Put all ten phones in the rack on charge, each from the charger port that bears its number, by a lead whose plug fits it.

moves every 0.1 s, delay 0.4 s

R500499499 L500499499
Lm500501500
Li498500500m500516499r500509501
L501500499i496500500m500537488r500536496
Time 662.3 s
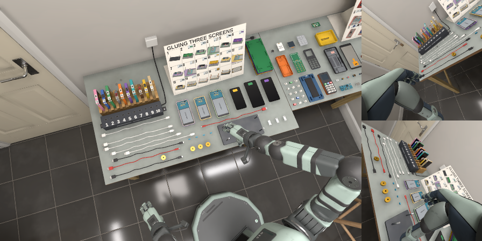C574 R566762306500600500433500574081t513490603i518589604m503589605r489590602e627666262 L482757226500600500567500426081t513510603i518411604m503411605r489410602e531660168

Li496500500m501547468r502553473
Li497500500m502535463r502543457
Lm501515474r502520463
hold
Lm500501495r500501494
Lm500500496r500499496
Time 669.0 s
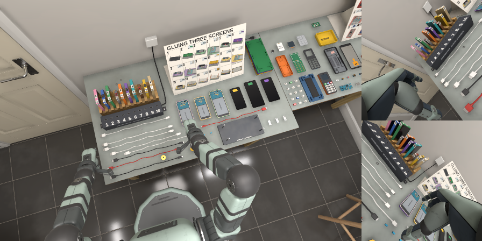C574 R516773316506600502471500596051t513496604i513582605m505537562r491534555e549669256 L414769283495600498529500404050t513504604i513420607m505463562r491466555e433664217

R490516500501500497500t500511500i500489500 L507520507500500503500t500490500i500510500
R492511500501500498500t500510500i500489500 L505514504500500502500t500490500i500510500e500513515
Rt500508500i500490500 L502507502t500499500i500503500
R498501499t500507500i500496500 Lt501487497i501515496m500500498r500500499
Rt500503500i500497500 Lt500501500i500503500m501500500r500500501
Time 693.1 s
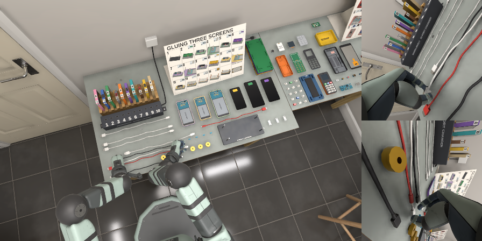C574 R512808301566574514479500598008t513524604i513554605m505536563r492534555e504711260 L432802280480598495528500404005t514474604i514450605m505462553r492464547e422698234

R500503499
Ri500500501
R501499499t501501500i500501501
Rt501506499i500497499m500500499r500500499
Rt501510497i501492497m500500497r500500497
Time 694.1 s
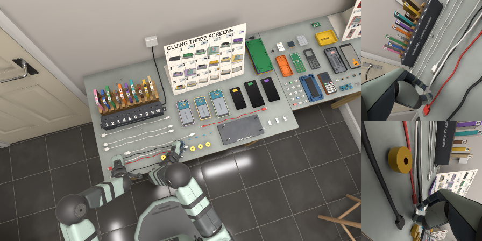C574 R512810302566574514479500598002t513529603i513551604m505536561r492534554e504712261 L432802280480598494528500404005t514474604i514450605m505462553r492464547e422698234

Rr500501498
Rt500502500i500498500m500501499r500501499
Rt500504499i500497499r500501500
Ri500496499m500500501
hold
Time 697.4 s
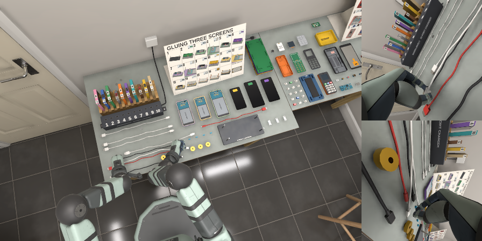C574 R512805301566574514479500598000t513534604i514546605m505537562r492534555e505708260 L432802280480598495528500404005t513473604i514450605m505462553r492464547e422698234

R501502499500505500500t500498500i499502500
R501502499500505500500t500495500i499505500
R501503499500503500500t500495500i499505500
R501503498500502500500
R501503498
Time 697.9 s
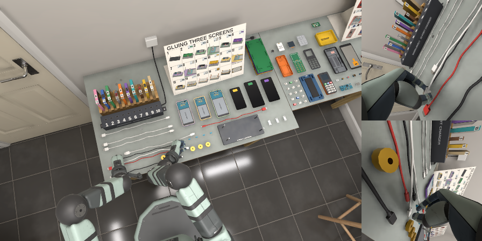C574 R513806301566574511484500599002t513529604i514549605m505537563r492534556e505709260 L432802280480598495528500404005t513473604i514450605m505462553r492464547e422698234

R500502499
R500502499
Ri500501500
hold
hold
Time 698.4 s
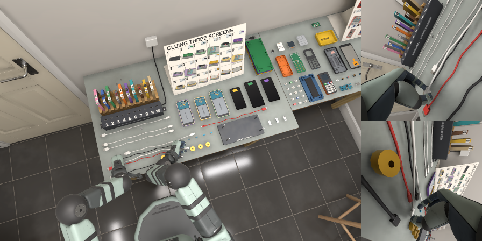C574 R513807301567574507490500599010t512523604i512555605m505537563r492534556e504711260 L432802280480598495528500404005t513473604i514450605m505462553r492464547e422698234

hold
R500500499
R500502499
R501503499
R501503499
R501502499
R500502499
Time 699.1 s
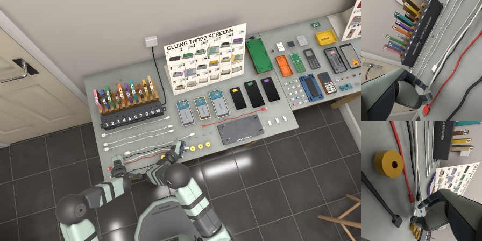C574 R512808301567574507490500599011t512523604i513556605m505537563r492534556e503712260 L432802280480598495528500404005t513473604i514450605m505462553r492464547e422698234

R500502499
R501503499
R501499499
R501499499
hold
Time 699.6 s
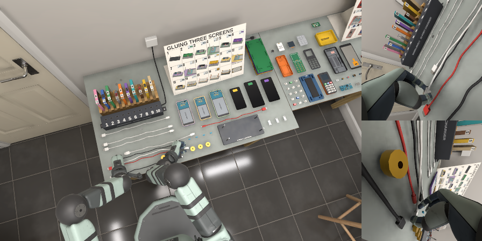C574 R513810300567574507490500599011t512523604i513556605m505537563r492534556e503713260 L432802280480598495528500404005t513473604i514450605m505462553r492464547e422698234

hold
hold
hold
Rt501500500i500501500 Lt502490497i500508497
Rt501504500i500498500
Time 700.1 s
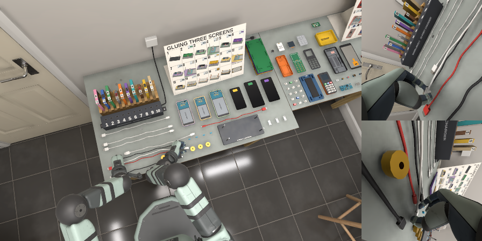C574 R513810300567574507490500599011t512523604i513556605m505537563r492534556e503713260 L432802280480598495528500404005t513473604i514450605m505462553r492464547e422698234

Rt500505500i500496500
hold
Rt500505500i500496500
Rt500504500i500496500
Rt501505500
Rt501505500i501495500
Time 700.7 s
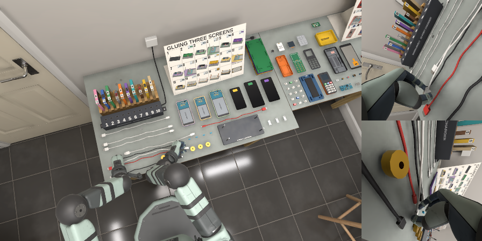C574 R513810300567574507490500599007t512526604i513554605m505537563r492534556e503713260 L432802279480598495528500404005t514473604i513449605m506462553r492464547e422698234

Rt501504499i501496499m500500499
Rt501508497i502491497m500500497r500500498
Rt501512495i502487495
Rt500507497i501491497m500500497r500500497
Rt501508497i502490497m500500497 Lt500491497
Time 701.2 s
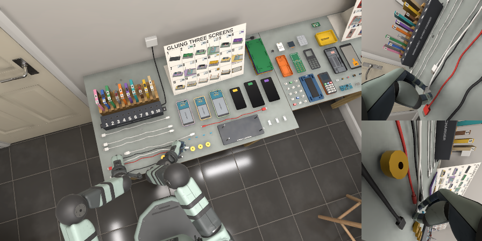C574 R513810301567574507490500599002t512530605i513552606m505537563r492534556e503713260 L432802280480598495528500404005t514473604i513449605m506462553r492464547e422698234

Rt501504498i501494498r500500498
Rt501504499i501495498m500500497r500500498
Rt501505499i501493498r500500498
Rt500505499i500495499m500500498r500500498
Ri501494498r500501498
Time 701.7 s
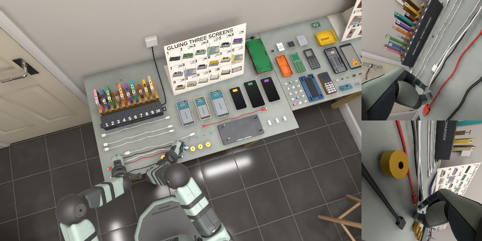C574 R513810301567574507490500599001t512531604i513551605m506537558r492534552e503713260 L432802280480598495528500404005t514473604i513449605m506462553r492464547e422698234

Rt500507498i501493498m500500498
Rt500505498i501494498
Ri501495498
hold
Rt501505499m500500501
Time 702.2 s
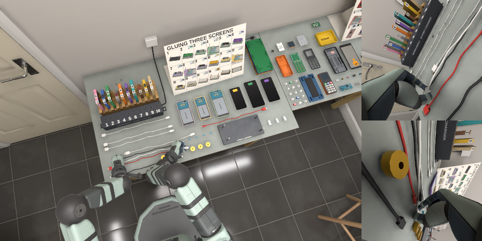C574 R513810300567574507490500599001t512530604i513551605m506537555r492535549e503713260 L432802280480598495528500404005t514473604i513449605m506462553r492464547e422698234

R500497499i501495499
R500494499
R501492500 Lt499491498i501510498
R501493499
R500493499
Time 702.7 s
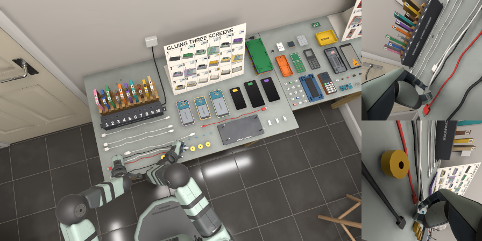C574 R513810300567574507490500599001t512530604i513551605m506537554r492535549e503713260 L432802280480598495528500404005t514473604i513449605m506462553r492464547e422698234

R500493499
hold
hold
hold
R499497500500499502500 L500498499500500499500
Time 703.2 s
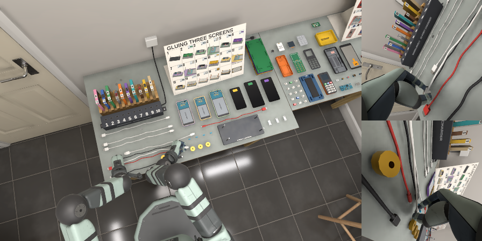C574 R512806301567574507490500599001t512530604i513551605m506537555r492535549e504711260 L432802280480598495528500404005t512473604i513449606m506462553r492464547e422698234

R497494500499499505500 L498496499501500498500
R495490500499498508500 L497493500501500496500
R493488500499498510500 L496492501502500495500
R491488500498498511500 L495491501502500495500
R490488501498497512500 L494490501502500494500
R489488501498497513500 L493490501501500494500
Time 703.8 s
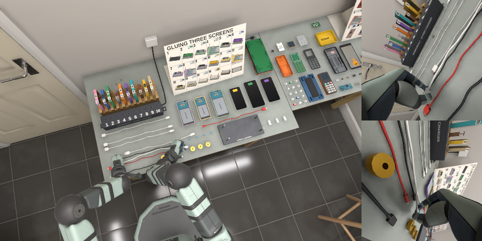C574 R511805301563577507489501599001t512530604i513551605m506537555r492535549e507706260 L432801280482598495528500404005t512473604i513449606m506462553r492464547e420697232

R488488501498497513500 L493490501501500494500
R488488501498497514500 L493489502502500493500
R488488501498497514500 L494489502502500493500
R489489501498497513500 L494488501502500493500
R488490501498497513500 L494488501502499493500
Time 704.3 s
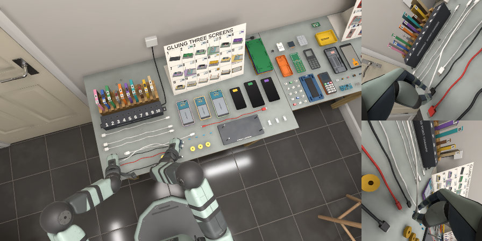C574 R506799301546589507484501599001t513530604i513551605m506537555r492535549e517696261 L429797281492600498528500404005t512473604i513449606m506462553r492464547e410694227

R487491502498498512500 L493488502503496493500t502491497i502510496
R485491502497498511500 L492488502505493492500
R484491502497499510500 L492489502505491491500
R484492501498499510500 L492489502505491490500
R484493501498499510500 L492488502505492491500
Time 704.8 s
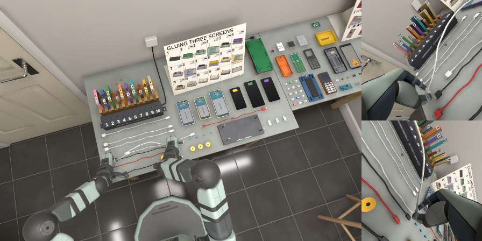C574 R498794302523597505478500598001t513530604i513551605m506537555r492535549e529691261 L426791282504600501529500404005t512473604i513449606m506462553r492464547e401692219

R483493501498498510500 L492488502505492491500
R483493501498498510500 L492488503505491491500
R483494500497499510500 L492489503506491491500
R483494500497499510500 L492489503506491491500
R484494501498498510500 L492489502505492491500
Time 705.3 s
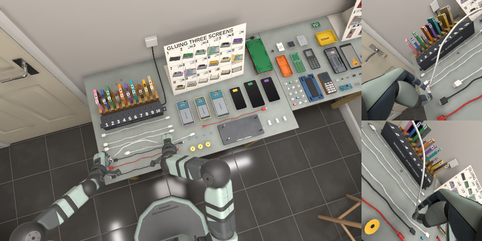C574 R490790303507600501476501597001t513530604i513551605m506537555r492535549e534690262 L422786284518598511542502409005t513473604i513450605m506462553r492464547e395692214

R485494502498498510500 L492489502505492491500
R485494501498499510500 L493490501505492491500
R485494501497499510500e510509506 L495491502505491491500
R487495501498499509500 L496493502505491492500
R488495501498499508500 L497493502505490495500
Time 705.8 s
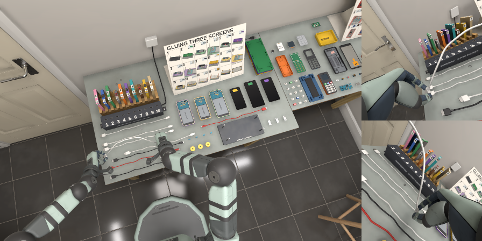C574 R481787304490599497473501596001t513530604i513551605m506537555r492535549e539691263 L418780286531592524556503417005t513473604i513450605m506462553r492464547e388694207

R488496500499500506500 L497493501505488497500
R488496500499500505500 L497493501505487498500e505500506
R488496500499500505500 L497494501505487499500
R488496501498500505500 L497494502505488499500
R488496501498500505500 L498492503506488499500
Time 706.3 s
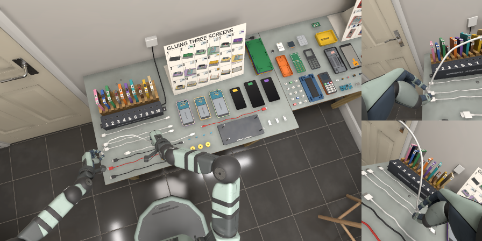C574 R472785305474596492471500596001t513530604i513551605m506537555r492535549e543694265 L415776288538584538569501427005t513473604i513450605m506462553r492464547e384695203

R489497501499500505500 L498494502505487499500
R489497501499500505500 L498494501505487499500
R489497501499500505500 L498494502505487499500
R490497501499500505500 L497494502505487499500
R490497500499500505500 L497494502505487499500
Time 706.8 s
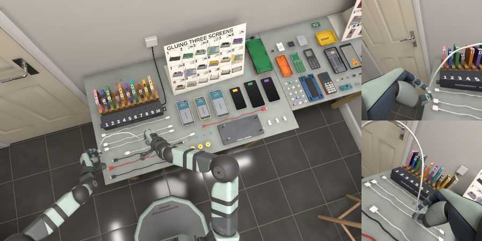C574 R465783306465593489472500596001t513530604i513551605m506537555r492535549e542697266 L413772290530578555584505447005t513473604i513450605m506462553r492464547e390693208

R491497501499500505500 L498494502505488499500
R490497501499500505500 L498494502505488498500
R491497500499500505500 L498495501505487498500
R491497500499500505500 L498495501505487499500
R491497501499500505500 L499495501505487499500e525500518
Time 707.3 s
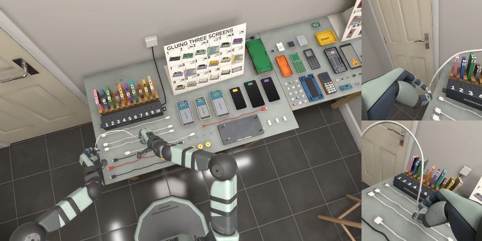C574 R459781306457589487472500596001t513530604i513551605m506537555r492535549e541700268 L410770291517573567594507468005t513473604i513450605m506462553r492464547e399691216

R492497501498500505500 L499496501505487499500t502490497i501508497e529497516
R492497501498500505500 L499496501505487499500e532496515
R493498501499500504500 L499496502505487499500e532497513
R492498501499500504500 L499496502505487498500e531498511
R492499500499500505500 L499497501505487498500e530500510
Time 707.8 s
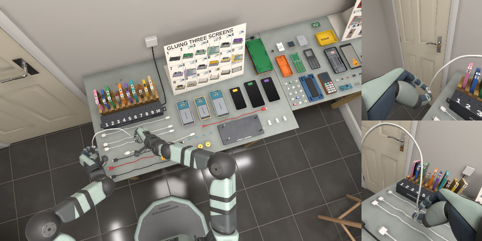C574 R454780307450586486472500596001t513530604i513551605m506537555r492535549e541702269 L409767293505567574599506488005t513473604i513450605m506462553r492464547e407691223

R493499500499500505500 L499497501505488499500e529501509
R494499500499500505500 L500498501505489499500e528502508
R494499500499500504500 L500498501504489499500e526503507
R496499499499500503500 L500498501503491499500e520503505
R497499499499500502500 L500498500502494500500
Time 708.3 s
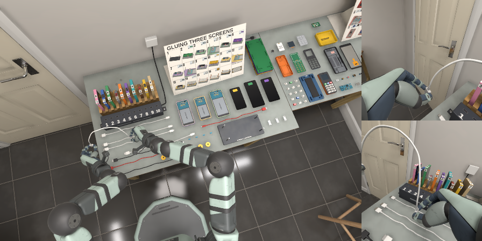C574 R449780308444581483471500596001t513530604i513551605m506537555r492535549e540705270 L408766294489560579599503511005t514473604i513449605m506462553r492464547e423689229

L500499499501497500500
hold
R500499499 Le503500501
hold
Lt500491497
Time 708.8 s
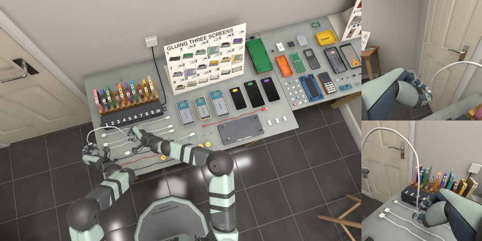C574 R447779308439577481471500596001t513530604i513551605m506537555r492535549e540707271 L407765295476555580596501528005t514473604i513449605m506462553r492464547e435689231

hold
B505493500
B514482500
B524470500
B531461500
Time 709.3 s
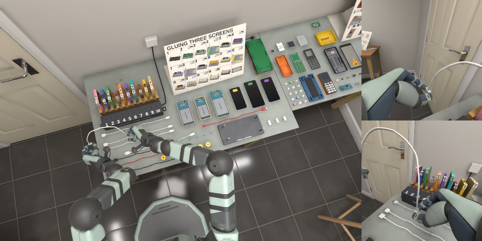C574 R447779308438577481471500596001t513530604i513551605m506537555r492535549e540707271 L407765295476555580596501529005t514473604i513449605m506462553r492464547e436689232

B536455500
B537454500
L500498497501500500500 B535457500
B529464500
B520474500
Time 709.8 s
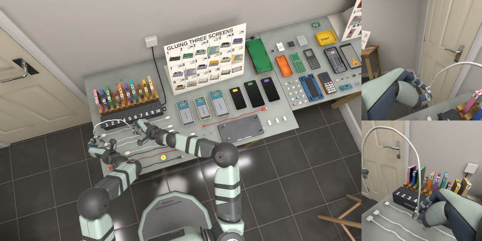C574 R456779322439577481472500596001t513530604i513551605m506537555r492535549e552708287 L417765309476555580596501528005t513473604i513449605m506462553r492464547e447690248

B510486500
Rt502504499
hold
hold
hold
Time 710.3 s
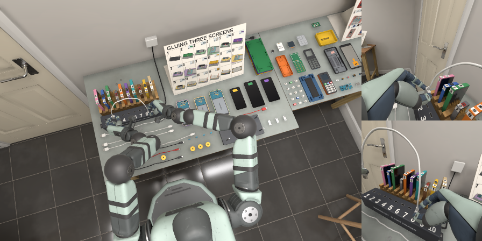C574 R470780342438576481471501596001t513530604i513551605m506537555r492535549e563707303 L431765329476555580596501528005t513473604i513449605m506462553r492464547e458689264

hold
hold
L500499498
hold
hold
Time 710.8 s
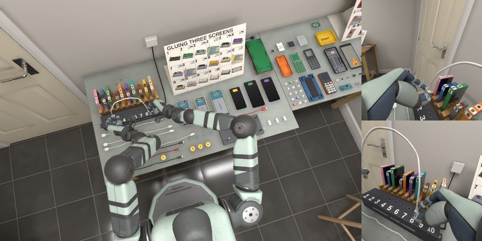C574 R470779341439577482471500596002t514530604i513551605m506537555r492535549e564707304 L430764328476554580596500528005t513473604i513449605m506462553r492464547e459689265

Rt499505498
hold
L500500500
R500497500 L499503501
R499495501 L498506504501500501500e508509506
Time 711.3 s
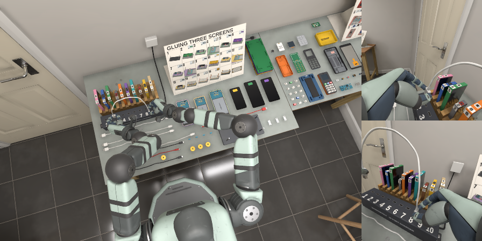C574 R470779342439577481471500596002t514530604i513551605m506537555r492535549e564707304 L431765329476554580596501528005t513473604i513449605m506462553r492464547e459689265

R499493503 L497511507501499502500
R499492504 L496514510501499503500
R499491505 L495517510501499503500
R498491505 L495518508502499503500
R497493505501500500500 L496519506502499502500
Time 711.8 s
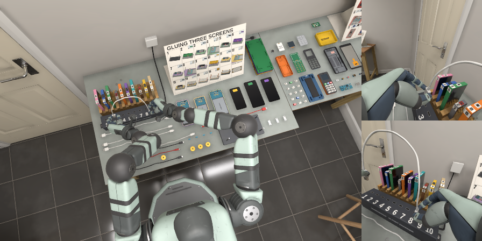C574 R470778342439577481471500596001t513530604i513551605m506537555r492535549e564707304 L430767330475554581596501529005t513473604i513449605m506462553r492464547e461692267

R497494505 L496520504502499502500
R497495505 L496521503
R497496504 L497521503
R497497503 L497519502
R497498503 L498517501
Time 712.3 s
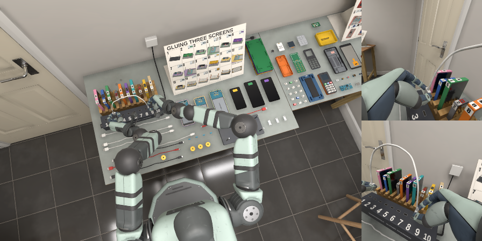C574 R469775345439577482471500596001t513530604i513551605m506537555r492535549e563705303 L428776335471551581595505531005t513473604i513449605m506462553r492464547e464704272

R498498503 L499513499
R499498502 L500509499
L500504498
hold
hold
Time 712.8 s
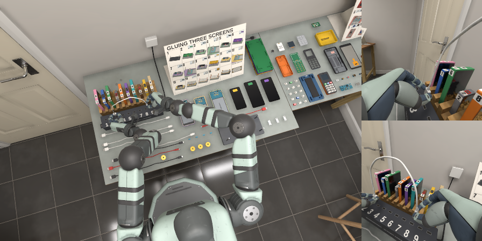C574 R467773348439577482471500596001t513530604i513551605m506537555r492535549e561706303 L426786337470550581595506531004t513473604i513449605m506462553r492464547e464713275

hold
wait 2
Rt501504499 L500500499
L500501499
L500503499
L501503499
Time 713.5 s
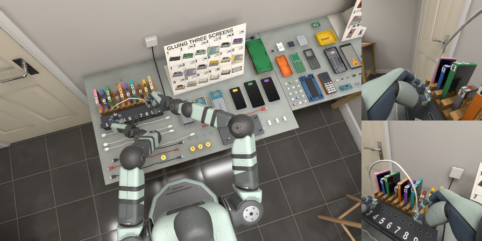C574 R467773349439577482471500596001t513530604i513551605m506537555r492535549e561706303 L426788337470550581595506531004t513473604i513449605m506462553r492464547e464714276

L501503498
L500502498
L500501499
L500501499
L500502499
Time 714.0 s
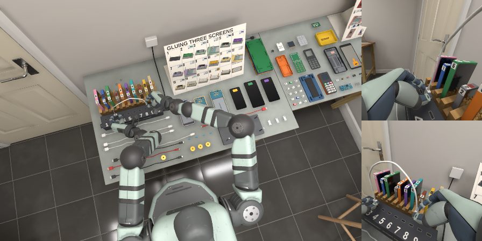C574 R467773349439577482471500596002t513530604i513551605m506537555r492535549e561706303 L426790337470550581595506531004t513473604i513449605m506462553r492464547e464715276

L500502499
L500502499
L500503499
L500503498499500500500
L500499499500500500500t500489497i502511497
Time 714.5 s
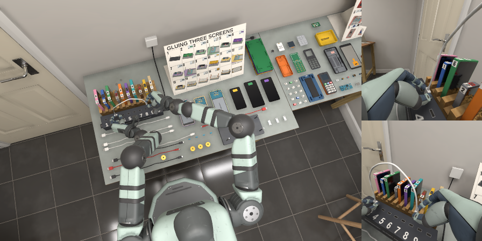C574 R467773349439577482471500596002t513530604i513551605m506537555r492535549e561706303 L426791337470550581595506531004t513473604i513449605m506462553r492464547e464716276

Lt500488496i502512496
hold
hold
hold
hold
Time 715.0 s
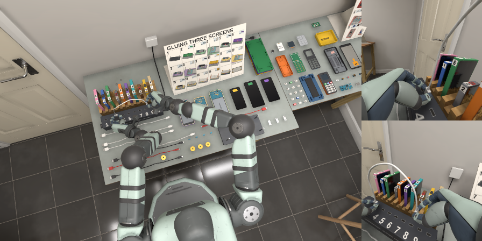C574 R467773349439577482471500596002t513530604i513551605m506537555r492535549e561706303 L426791337470550581595506531004t513473604i514449605m506462553r492464547e464716276

Lt501491498i501509497
hold
L500500498499500500500
hold
hold
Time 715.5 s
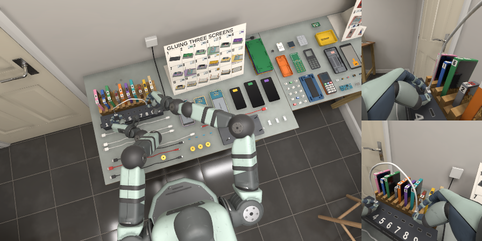C574 R467773349439577482471500596002t513530604i513551605m506537555r492535549e561706303 L426791337470550582595506531004t513473604i514449605m506462553r492464547e464716276

L500501499
Lt500489497i501511497
Lt501487496i502513496
L500499499t501485495i502515495
Lt501483493i503517493
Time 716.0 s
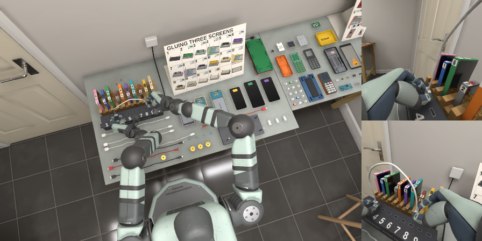C574 R467773349439577482471500596002t513530604i513551605m506537555r492535549e561706303 L426791337470550581595506531005t513473604i514449605m506462553r492464547e464716276

L500499499t501482493
L500498498t501489496i502511496m500500499
L499497498t501491498i500509497
L498499498
hold
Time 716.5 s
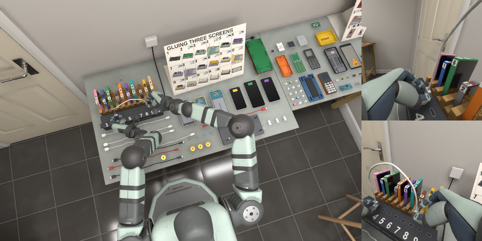C574 R467773349439577482471500596002t513530604i513551605m506537555r492535549e561706303 L426791337470551581595506531004t513472604i515450606m506462553r492464547e464716276

L500501499
L500502499
hold
L500501499t501489496i501511496m500500501
L501501500t501487495i501513495
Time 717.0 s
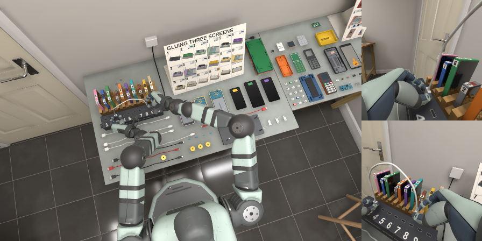C574 R467773349439577482471500596002t513530604i513551605m506537555r492535549e561706303 L426791336470550581595506531005t513473604i513449605m506462552r492464547e464716276

L501499501t501485495i502515495
Lt502483494i503517494
Li503517493
L501499500t501489496i502512496
L502499499t501491497i502509497
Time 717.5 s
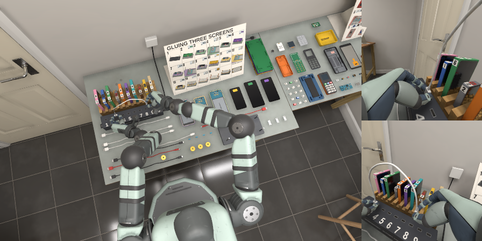C574 R467773349439577482471500596002t513530604i513551605m506537555r492535549e561706303 L426791337470550581595506531004t513473604i513449605m506462553r492464547e464716276

hold
L500500499i501509497
Rt499504499i500494498 L500501499
hold
L500502499
